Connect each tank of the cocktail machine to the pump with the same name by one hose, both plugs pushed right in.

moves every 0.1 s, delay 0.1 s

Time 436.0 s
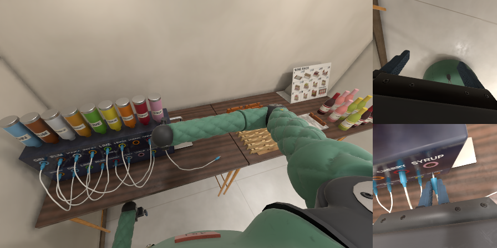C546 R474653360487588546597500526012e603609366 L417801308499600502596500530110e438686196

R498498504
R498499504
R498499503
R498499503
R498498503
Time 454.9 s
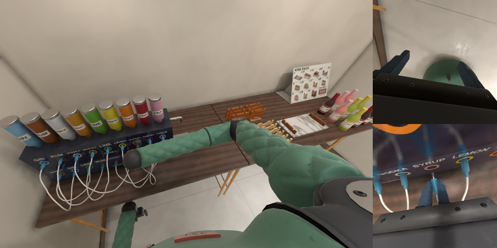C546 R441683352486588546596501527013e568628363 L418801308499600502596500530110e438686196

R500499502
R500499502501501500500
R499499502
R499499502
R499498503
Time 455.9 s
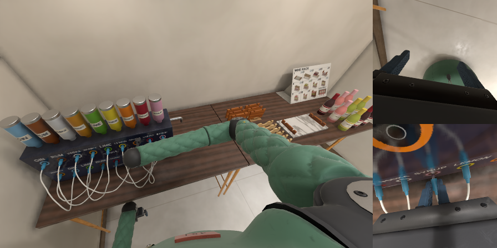C546 R440684355487588547597500526013e567627364 L418802308499600502596500530110e438686196

R499499504
R499499504
R499499504
R499499504
R499499505
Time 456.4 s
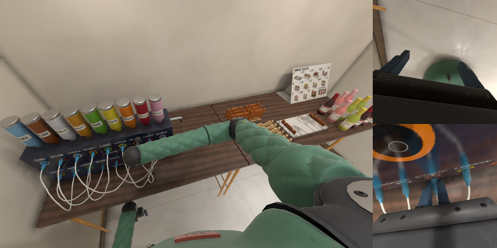C546 R439684357487588546597500526013e567627364 L418802308499600502596500530110e438686196

R499499506
R499499506
R499499506
R499499505
R499499505
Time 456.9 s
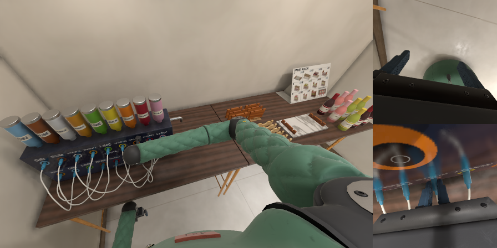C546 R439684358487588546597501526013e567626365 L417802308499600502596500530110e438686197

R499499506
R499499506501500501500
R500499500500500500500
R500499500501500500500
hold
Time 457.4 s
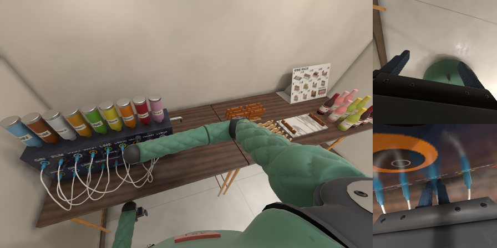C546 R439684358487588545597501526013e567627365 L417802309499600502596500530110e438686197

hold
hold
hold
R501499499501500501500
R501499498
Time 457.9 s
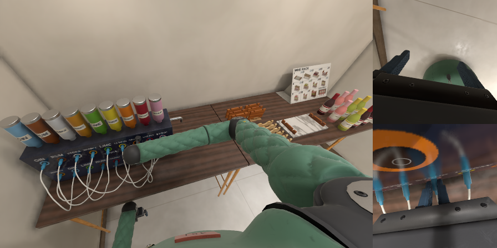C546 R439684358487588545597500526013e567627364 L418802308499600502596500530110e438686196

hold
hold
hold
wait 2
R501499499500500500514
R501499500500500500511
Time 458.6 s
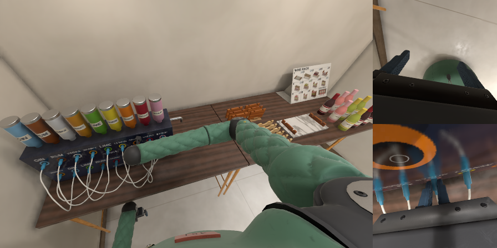C546 R439684358487588546597501526013e568627364 L418802308499600502596500530110e438686196

hold
hold
hold
hold
hold
R502490494
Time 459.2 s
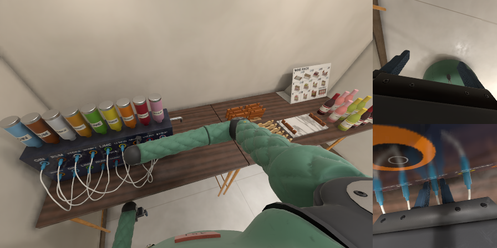C546 R439684358487588546597501526024e568627364 L418802308499600502596500530110e438686196

R504480489
R504469489e500490506
R503462493
R502457496e497484510
R502456497500500500504
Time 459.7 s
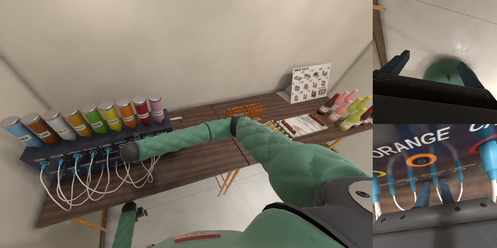C546 R440671354486588546597501526024e568624366 L418802308499600502596500530110e438686196

R502453496e495482511
R503454494
R505454493501500500500
R508458492501501500500e499484508
R512467494501502500500
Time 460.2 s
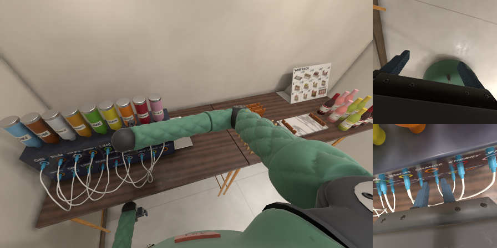C546 R442647352486587547596501526028e566615371 L418802308499600502596500530110e438686196

R515478496501503500500
R523487499501505500500
R531489502502506500500
R539491504502507500500e533495499
R545493506501507500504
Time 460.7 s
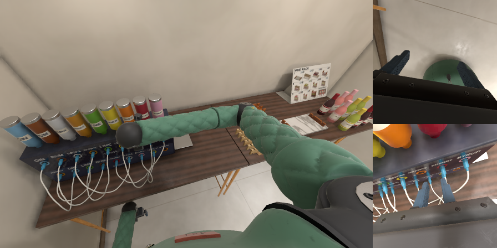C546 R453638351490586550598501519028e572612372 L418802308499600502596500530110e439686196

R548494508501507500500e547493496
R551496509502506500500
R551496510502506500500
R550496511501507500500e552491489
R546495511501508500500
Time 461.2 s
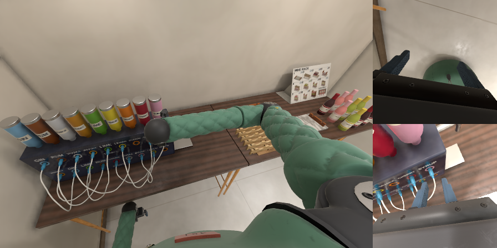C546 R478636356495585553600501507032e596608369 L417802308499600502596500530110e438686196

R544495511501509500500
R543496510501509500500e541489487
R542496511500509499500
R542495511500510499500
R541495511500510500505e537487483
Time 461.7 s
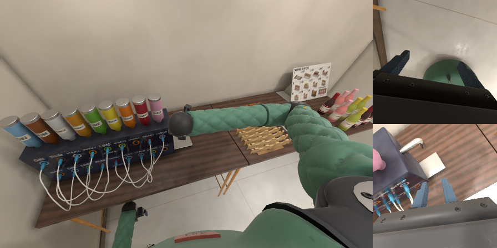C546 R501633363504584553600501491032e619602362 L417801308499600502596500530110e438686196

R540496511500510500500
R540497512500510500500
R540498512500510499500
R540497513500510499500e534483480
R539496513500510500500
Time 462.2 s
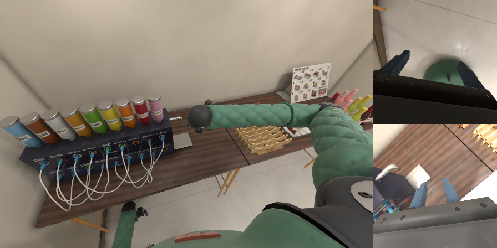C546 R522632370514585552596501473037e639596351 L417802308499600502596501530110e437686196

R540495513501510500500
R538497512501510500500
R539497512500510499500
R541497513500510499500e527481479
R540497512500510500505
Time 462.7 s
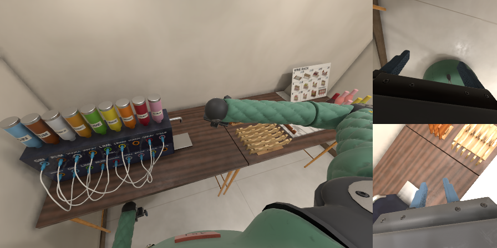C546 R543632377523584548589501455037e655588340 L417802308499600502596501530110e437686197

R540497512500510500500
R540497511500510500503
R539497510500511500500
R540498509500512500500
R541498510500512500500
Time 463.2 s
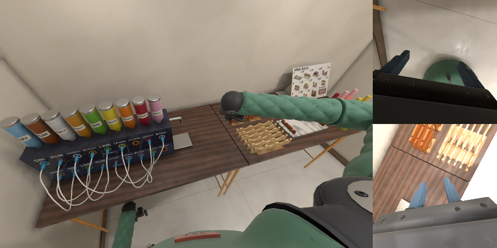C546 R564631384532585543579501439040e668579328 L416802308499600502596501530110e437686197

R540496511500512501500
R539497510499512501500e514483483
R541498510499512500503
R539497509500512500500
R539496509500512500500
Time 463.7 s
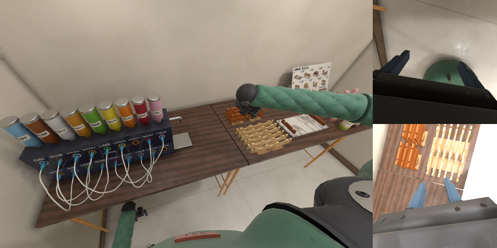C546 R586630391539585534564501423043e676569317 L416801308499600502596501530110e437686196

R539497510500512500500
R537498509499511501500
R530498507500509501500
R520498504500506500500
R510498502500504499500
